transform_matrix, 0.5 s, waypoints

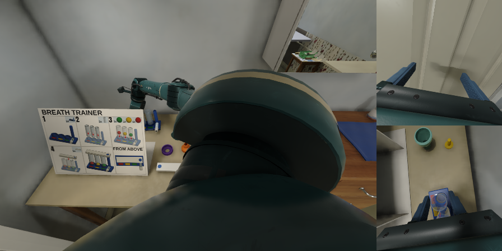R 604 -488 87, 37 21 -91, 50 -86 1, 45. L 318 465 610, 96 27 -7, 27 -96 0, 110. Base. Head -65 46. Camera 64 -73 634, 30 -63 -72, -90 -43 0
right matrix: 0.782 0.502 0.369 0.604 0.457 -0.865 0.209 -0.488 0.423 0.005 -0.906 0.087; gripper: 0.045
left matrix: 0.067 0.275 0.959 0.318 0.019 -0.962 0.274 0.465 0.998 0.000 -0.070 0.610; gripper: 0.110
base: 0.000 0.000 0.000
head: -1.127 0.800

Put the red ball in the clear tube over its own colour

right matrix: 0.819 0.428 0.383 0.588 0.387 -0.904 0.182 -0.491 0.424 -0.001 -0.906 0.151
left matrix: 0.067 0.274 0.959 0.318 0.019 -0.962 0.274 0.466 0.998 0.000 -0.070 0.610
